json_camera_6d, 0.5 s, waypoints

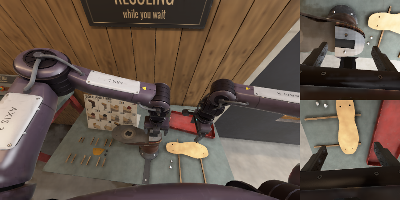R 245 166 549, 0 68 74, 10 -73 67, 95. L 31 173 536, 0 68 73, 100 7 -6, 90. Base. Camera 800, 0 -68 -74
{"right": {"position": [0.245, 0.166, 0.549], "rotation": [-0.995, -0.070, 0.065, 0.095, -0.732, 0.675], "gripper": 0.095}, "left": {"position": [0.031, 0.173, 0.536], "rotation": [0.092, -0.730, 0.677, 0.996, 0.067, -0.064], "gripper": 0.090}, "base": [0.000, 0.000, 0.000]}

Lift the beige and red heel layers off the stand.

{"right": {"position": [0.243, 0.166, 0.548], "rotation": [-0.995, -0.070, 0.065, 0.095, -0.732, 0.675], "gripper": 0.095}, "left": {"position": [0.032, 0.203, 0.567], "rotation": [0.107, -0.735, 0.670, 0.994, 0.077, -0.074], "gripper": 0.090}, "base": [0.000, 0.000, 0.000]}
